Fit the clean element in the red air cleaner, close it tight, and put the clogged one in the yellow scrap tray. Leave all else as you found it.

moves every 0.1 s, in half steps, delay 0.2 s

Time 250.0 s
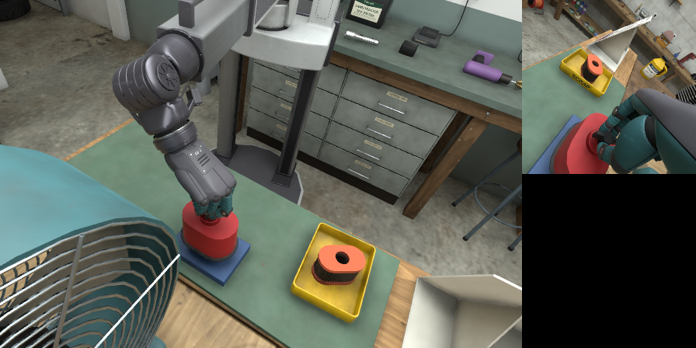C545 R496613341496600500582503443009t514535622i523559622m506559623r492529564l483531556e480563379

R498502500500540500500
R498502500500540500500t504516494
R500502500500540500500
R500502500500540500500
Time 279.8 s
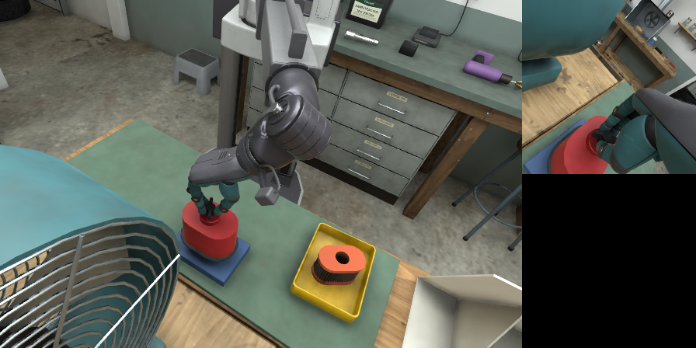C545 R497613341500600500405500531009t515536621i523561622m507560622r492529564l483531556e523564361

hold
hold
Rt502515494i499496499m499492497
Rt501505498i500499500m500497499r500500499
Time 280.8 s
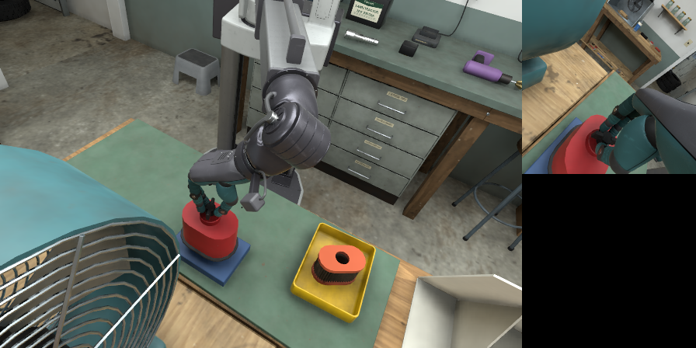C545 R497613341500600500409500541014t515533622i523562622m507562622r492529564l483531556e523563359

R498500500t500488500i500511500m500510500r499499505l500500505
Rt500487501i500514501m500512501r499501509l500501509
Rt500488501i500513501m500512501l500500505
Rt500490500i500512500m499511500
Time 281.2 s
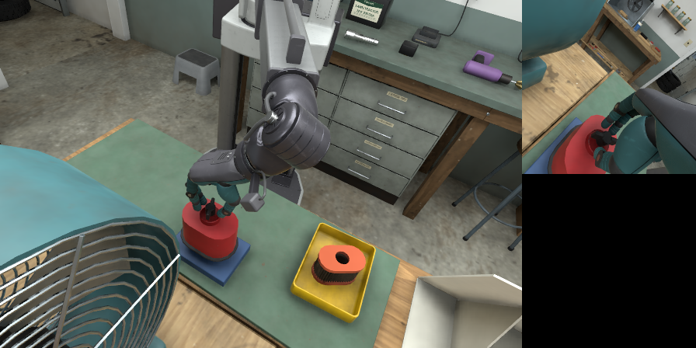C545 R497613341500600500409500541035t515522621i523574623m507572623r492528570l483531562e523564359

Rt500494500i500506500r500501503l500500502
Rr499502504l500502506
R498500500500498500500i500499500m500501500
R496500499500488498500
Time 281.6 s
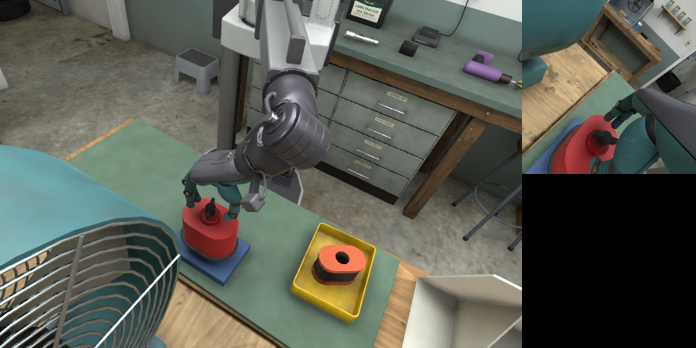C545 R497613341500600500409500541055t515513622i523584623m506582623r492530576l483531566e523564359

R496500499500476498500
R496498499500458500500
R498498502500442500500l500500501
R498500502500434500500
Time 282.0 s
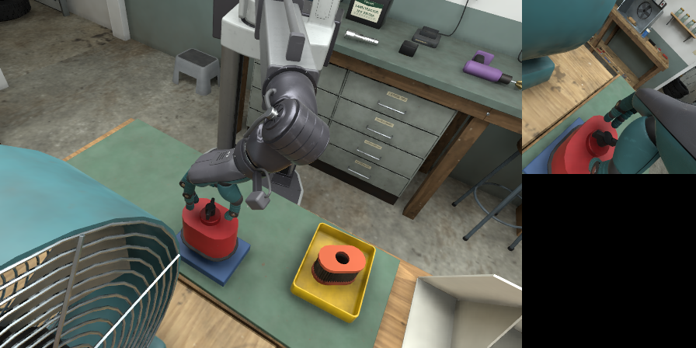C545 R496613341500600500403500525055t515513622i523583623m506582623r491532579l482533570e523563363

R498500502498432500500
R498500500498432500500
R498500500498434500500
R498500500498434500500
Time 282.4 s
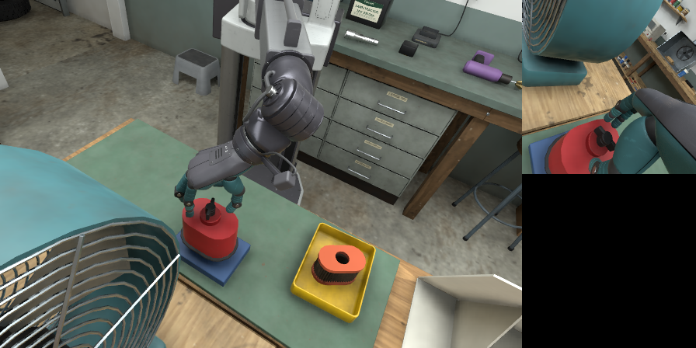C545 R496613341500600501403500477055t515513622i523583623m506582623r491532579l482532570e522564376

R498500500498432500500
R498498500498432500500
R498498502498434500500
R498500502498434498500
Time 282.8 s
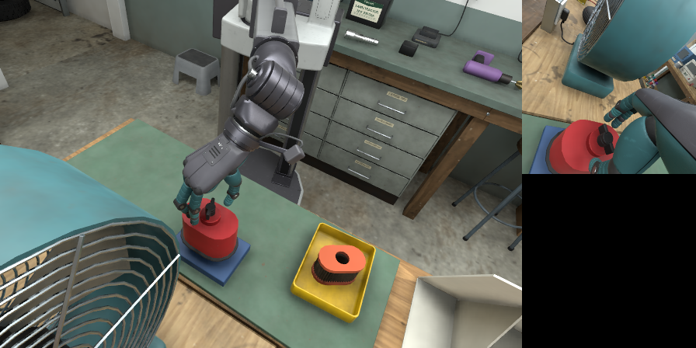C545 R497613341500600501425500434055t515513622i523583623m506582623r491532579l482532570e516564387

R496500499498432498500
R496500499498432498500
R496498499498432498500
R498498500500434498500
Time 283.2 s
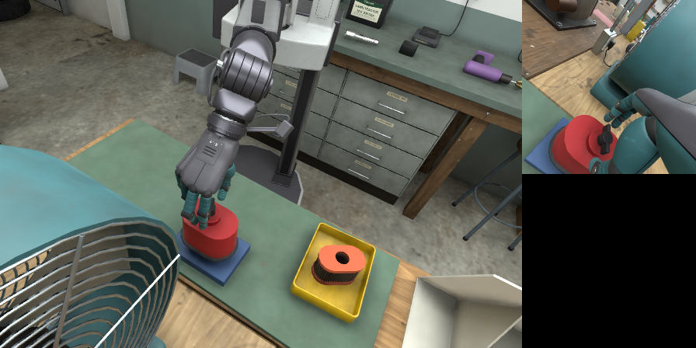C545 R496613341500600500464500407055t515513622i523583623m506582623r491532579l482532570e506564393

R498500500500434498500
R498500500498432498500
R498500500498432498500
R498500500500432498500
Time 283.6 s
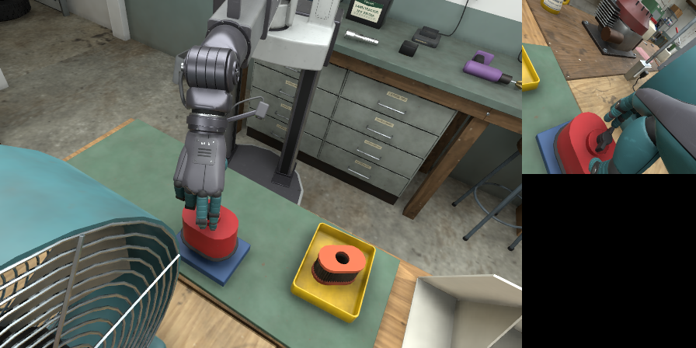C545 R497613341500600500512500401055t515513622i523583623m506582623r491532579l482532570e494564393

R496500499500432498500
R496500497500432498500
R496500499500434498500
R500500500500434498500
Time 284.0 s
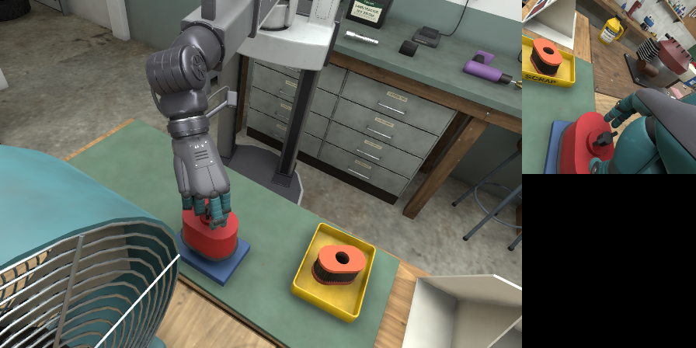C545 R496613341499600500557500418055t515513622i523583623m506582623r491532579l482532570e484564386

R500500500500434498500
R498500500502444498500
R496500499502458498500
R498500498502470498500
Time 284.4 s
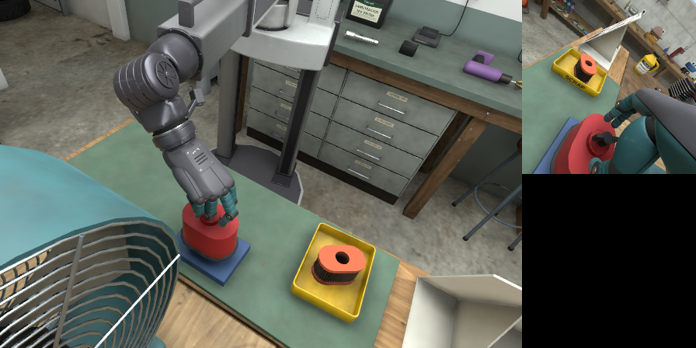C545 R496613342500600499587500451055t515513622i523583623m506582623r491532579l482532570e477564376

R498500498500480498500
R498500500500490498500
hold
hold
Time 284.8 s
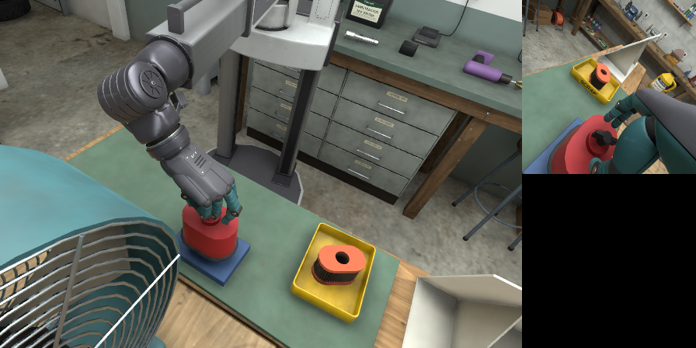C545 R496613341501600500594499465055t515513622i523583623m506582623r491532579l482532570e475564372

hold
Rt500503500i500498500m500496500
Rt500505500i500496500m500495500
Rm500495500
Ri500496500m500495500
Ri500497500m500495500
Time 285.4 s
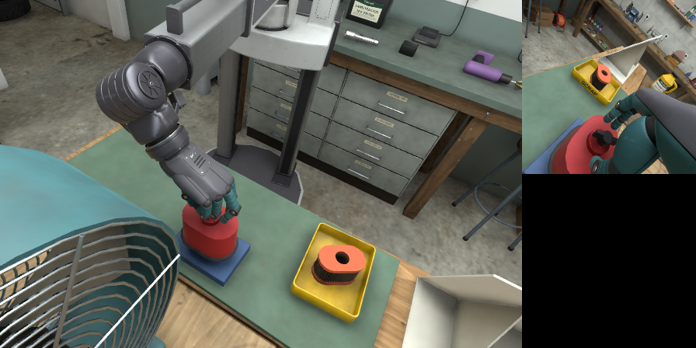C545 R496613341501600500594499465047t515517622i523580623m506578623r491532579l482532570e475564372

Ri500496500m500495500
Rt500501500i500495500m500495500
Rt500502500i500494500m500495500
Rt500504500i500494500m500495500
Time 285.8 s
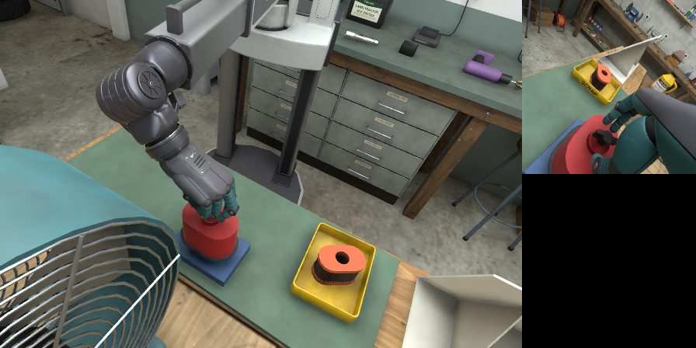C545 R496613341501600500594499465040t515518622i523575623m506572623r491532579l482532570e475564372

Rt500505500i500494500m500495500
Rt500505500i500494500m500495500
Rt500505500i500494500m500495500
Rt500505500i500494500m500495500
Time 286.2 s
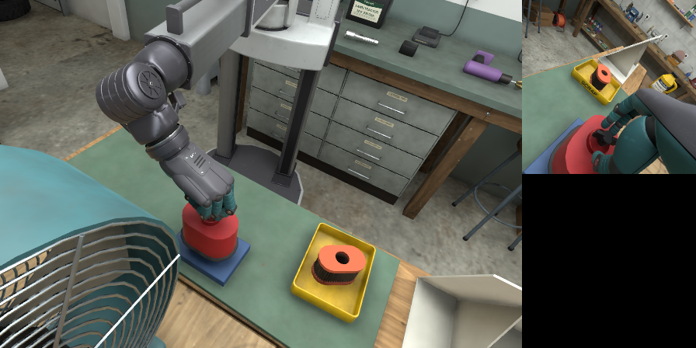C545 R496613341501600500594499465029t515523622i523568623m506566623r491532579l482532570e475564372

Rt500505500i500494499m500495500
Rt500505500i500494499m500495500
Rt500505500m500499500
Rt500505500i500502501
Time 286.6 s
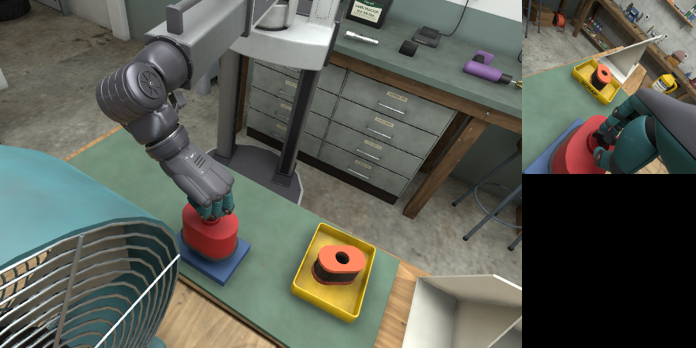C545 R496613341501600500594499465017t515528622i523561622m506561623r491532579l482532570e475564372

Rt500505500
Rt500505500
Rt500505499
Rt500503499i500497500m500497499
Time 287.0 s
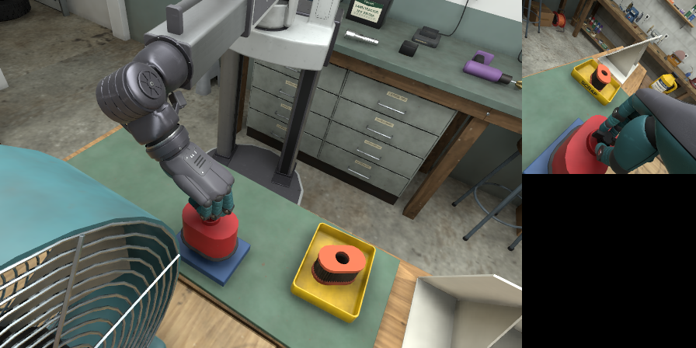C545 R496613341501600500594499465013t515534622i523563623m506562623r491532579l482532570e475564372

Rt500508497i500494499m500494498r501499496l501500498
Rt501511496i499493499m500492497l501499496
Rt501513495m500492496r500499496l502499496
Rt501514494i499494498m499492496r500499496l501499496
Rr500499496l501499496
Rr500499496l501499496
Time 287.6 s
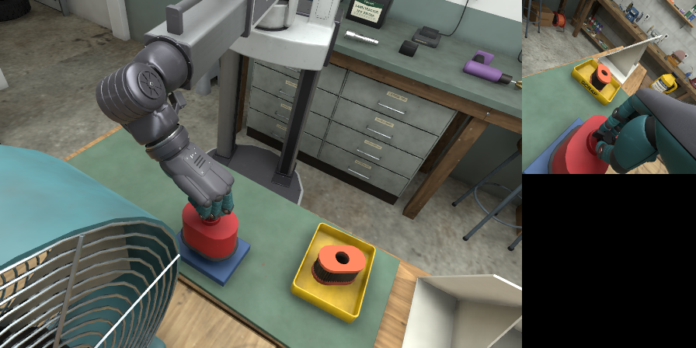C545 R496613341501600500594499465009t516535622i523560622m506560623r491531575l483531565e475564372

Rt501513495r500499496l501500496
Ri499495499r500499496l501500496
R498498500500504500500
R498498500500510500500r500499496l500500498
R498498500500520500500
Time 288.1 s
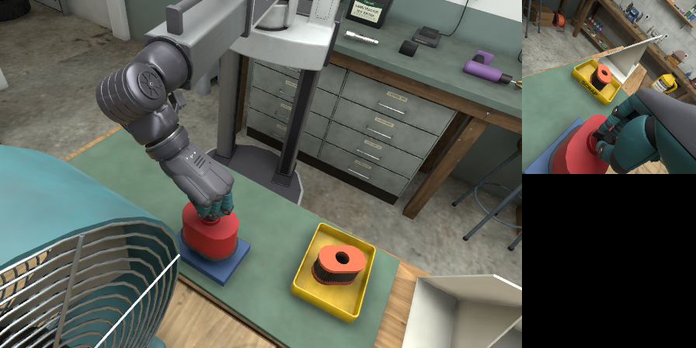C545 R496613341501600500594499465009t516535621i524560622m505560622r492529570l484531559e475564372

R498498500500530500500r500500496l500500498
R498498500500538500500
R498498500500538500500
R500498500500538500500r500500497
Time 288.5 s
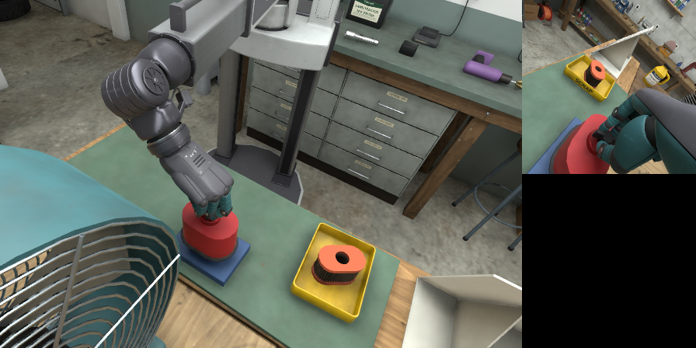C545 R496613341501600500586499450009t515535621i524560622m505560623r492529566l484531557e477564377

R500498500500538502500
R498498500500538502500
R498498500500538500500
R498498500500540500500
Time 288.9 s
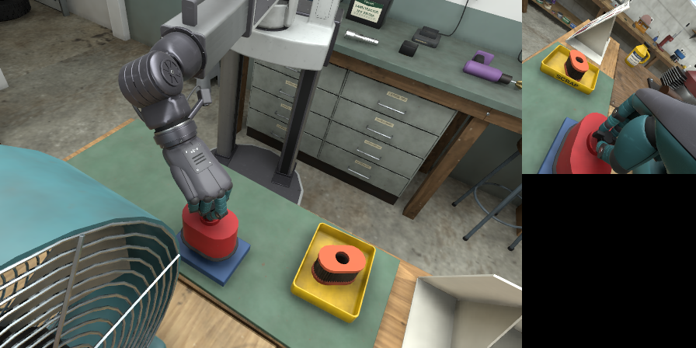C545 R496613342500600500569500428009t515535622i524559622m505560622r492529565l484531556e481564384

R498498500500538500500
R498498500498538500500
R498498500498538502500
R498498500500538502500
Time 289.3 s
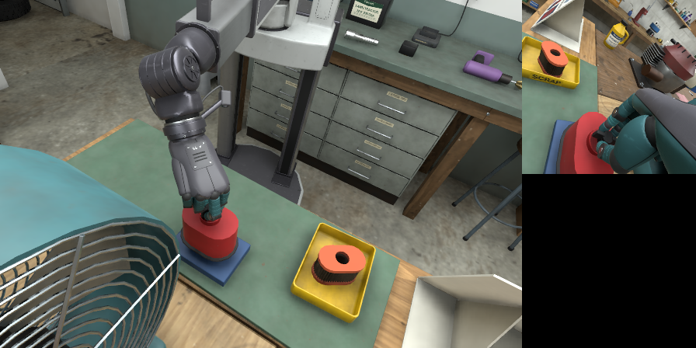C545 R496613342501600501547500412009t515535622i524559622m505560622r492529565l484531556e486564389

R498498500500538500500
R498498500500538500500
R498498500500538500500
R498498500500538500500
